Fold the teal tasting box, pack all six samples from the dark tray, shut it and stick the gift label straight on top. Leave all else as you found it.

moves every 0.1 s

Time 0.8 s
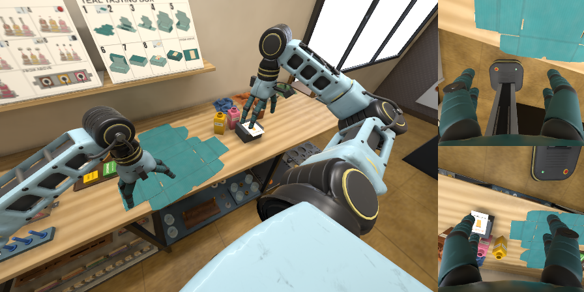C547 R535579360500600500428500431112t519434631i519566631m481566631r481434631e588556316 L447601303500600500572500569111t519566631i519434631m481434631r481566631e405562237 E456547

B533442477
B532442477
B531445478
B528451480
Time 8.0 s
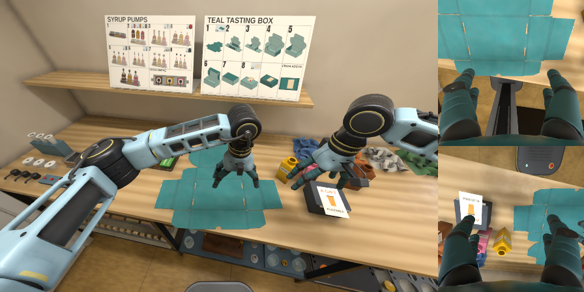C543 R570594311499600500400499498112t519434631i519566631m481566631r481434631e622545254 L512603317500600500600500500111t519566631i519434631m481434631r481566631e439563301 E500543

hold
R501499498
hold
hold
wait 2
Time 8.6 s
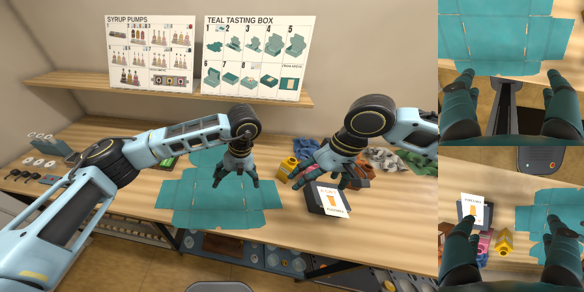C543 R571594310499600500400499499112t519434631i519566631m481566631r481434631e622544254 L512603317500600500600500500111t519566631i519434631m481434631r481566631e439563301 E500543

hold
R499499498
hold
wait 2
R486502504t500504500i500496500m500496500r500504500 L488500497498482504500t500495500i500505500m500505500r500495500e493485501
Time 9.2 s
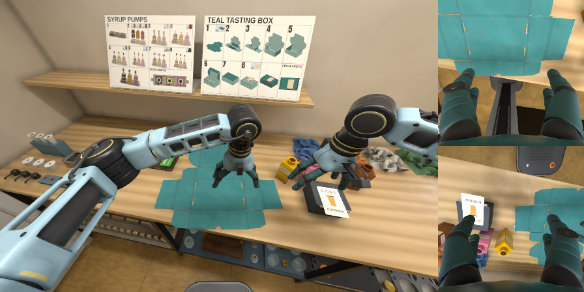C543 R571594310499600500400499499112t519434631i519566631m481566631r481434631e622544254 L512603317500600500600500500111t519566631i519434631m481434631r481566631e439563301 E500543

R473506509500500499500t500512500i500488500m500488500r500512500 L476501496497464507500t500488500i500512500m500512500r500488500e485476501
R463509513t500512500 L466501495495449510500t500488500i500512500m500512500r500488500e479470501
R459511514t500511500i500489500m500489500r500511500 L462502495494444510500t500489500i500511500m500511500r500489500e478480500
R459511514t500511500i500490500m500490500r500510500 L462502495493442510500t500489500i500511500m500511500r500489500e477489498
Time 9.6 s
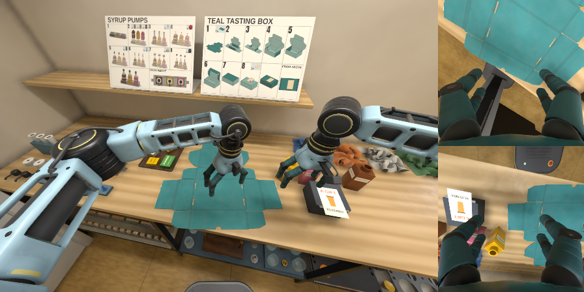C543 R560597315501600499400501500089t519448631i519553631m481553631r481447631e617539263 L502604316492599492584511552089t519552631i519447631m481447631r481553631e434556301 E500543

R460511514t500511500i500489500m500489500r500511500 L462501495491442509500t500489500i500511500m500511500r500489500
R460510514t500511500i500489500m500489500r500511500 L462501494490443508500t500489500i500511500m500511500r500489500
R460511514t500511500i500490500m500490500r500510500e482495524 L461502494489443507500t500491500i500511500m500511500r500489500e464494492
R459510514t500509500i500489500m500489500r500511500e470495531 L461502494488443505500t500496500i500504500m500504500r500496500
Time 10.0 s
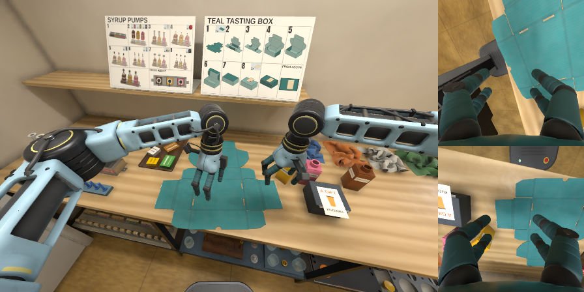C543 R547601320501600499400501500064t519461631i519542632m481542632r481458632e609535274 L490604314494597476534525591064t519539631i519459631m481459631r481541631e423555299 E500543

R460511515t500504500i500496500m500496500r500504500 L460502495487442503500t500497500i500504500m500504500r500496500
R459510515t500503500i500496500m500496500r500504500 L460501494487443500500t500496500i500505500m500505500r500495500
R460511514t500503499i500496499m500496499r500504499 L459502494487443499500t500487498i500520497m500520497r500480497
R460511514t500512498i500483497m500483497r500517497 L460502494487443496500t500495499i500508499m500508499r500492499
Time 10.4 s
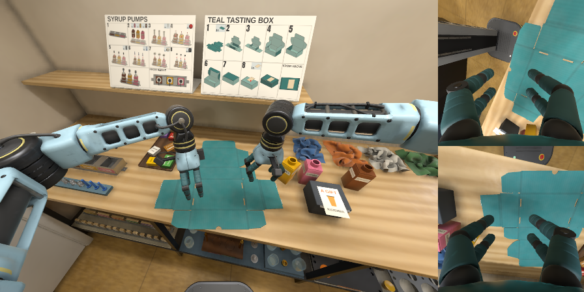C543 R534604325501600499400501500053t519466631i519536631m481536631r481464631e598534284 L478605312514592465472538588046t519532631i519469631m481469631r481531631e407555293 E500543

R460510514t500505499i500493499m500493499r500507499 L460503493488443495500t500503500i500498500m500498500r500502500e440515455
R460511514t500498500i500501500m500501500r500499500e463503523 L460503493489443493500t500507501e441513446
R460511514 L460503492490443492500
R461510514t500495501 L460502491492443490500
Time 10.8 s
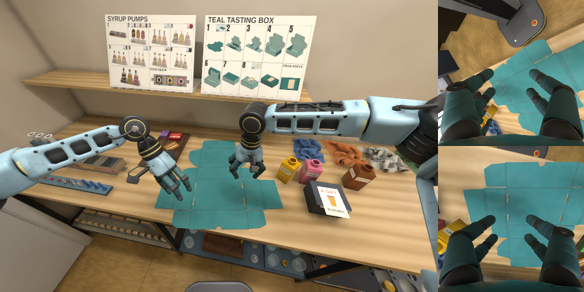C543 R521608330501600499400501500049t519467631i519533631m481533631r481467631e587535292 L465606310543586473429551548056t519537631i519464631m481464631r481536631e387559276 E500543

R462510514 L462502491493445489500
R468509512 L468501492495452490500
R475507510 L476501494497463492500
R485505506 L486500496498477495500
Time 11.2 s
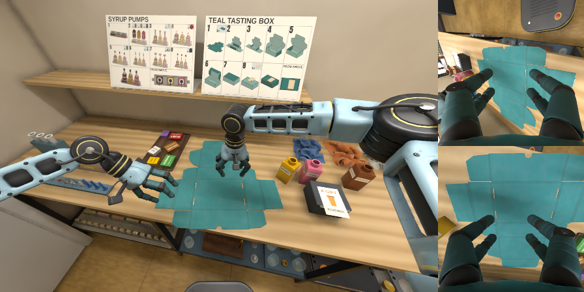C543 R511611334501600499400501500052t519466631i519534631m481534631r481466631e576538297 L456606309561579497421561504057t519537631i519463631m481463631r481537631e375558253 E500543

L494500498499489498500
hold
hold
hold
hold
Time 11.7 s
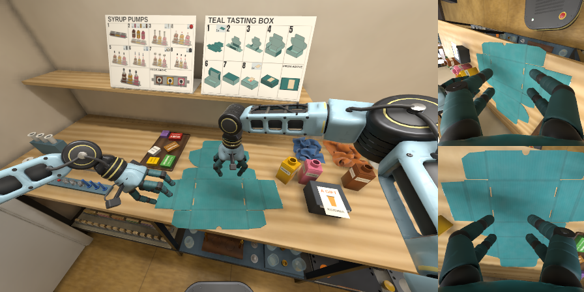C543 R509611335501600500400501499052t519466631i519534631m481534631r481466631e574539298 L454606309562579500421562499057t519537631i519463631m481463631r481537631e373558248 E500543

hold
R502499499
R503499499 L502499498
hold
hold
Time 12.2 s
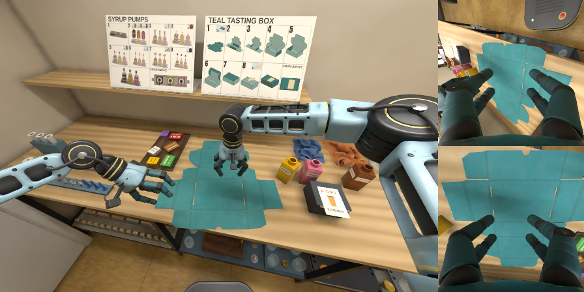C543 R510611335500600500400500499052t519466631i519534631m481534631r481466631e575539298 L454606308562579500421562499057t519537631i519463631m481463631r481537631e373558248 E500543

R502500499
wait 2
R501501499 L501501499
R501507499e498505500 L501506499e500507501
R501515499e498513500 L501515499e500515501
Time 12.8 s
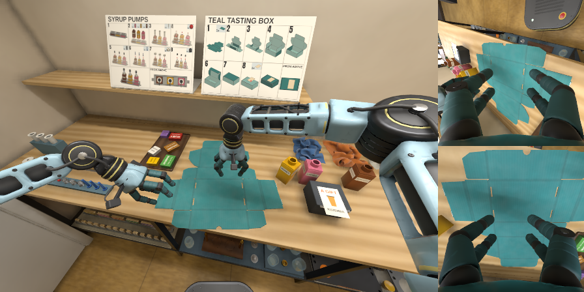C543 R510612335500600500400500499052t519466631i519534631m481534631r481466631e575539298 L454607308562579500421562499057t519537631i519463631m481463631r481537631e373558248 E500543

R501524499e498522500 L501524499e500523502
R501531499e499529501 L501531499e500528502
R501531499e499530501 L501531499e500528501
R501528499e499528501 L501528498e500527501
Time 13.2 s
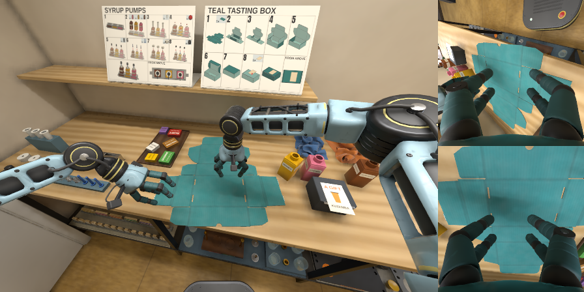C543 R510613335501600500400501499052t519466631i519534631m481534631r481466631e574539298 L454608308562579500421562499057t519537631i519463631m481463631r481537631e373558248 E500543

R501525499e499526500 L501525498e500525501
R501526499e499528500 L501526498e500527501
R501528499e499529500 L501528499e500529502
R501528499e499530500 L501528500e500530502
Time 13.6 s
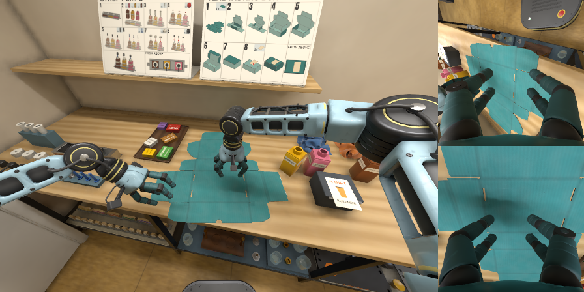C543 R510613335501600500400501499052t519466631i519534631m481534631r481466631e574538298 L454608308562579500421562499057t519537631i519463631m481463631r481537631e373558248 E500543

R501526499e500529500 L501526500e500530502
R501521499e500526500 L501520499e500528501
Re499517500 L501512498
R501505499
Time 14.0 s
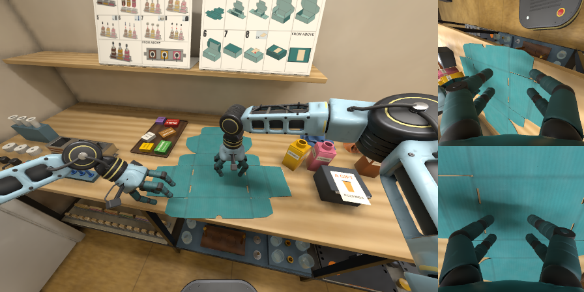C543 R510612335500600500400500499052t519466631i519534631m481534631r481466631e574538297 L454606308562579500421562499057t519537631i519463631m481463631r481537631e373558248 E500543

L501501499
hold
hold
R501509497 L502508498
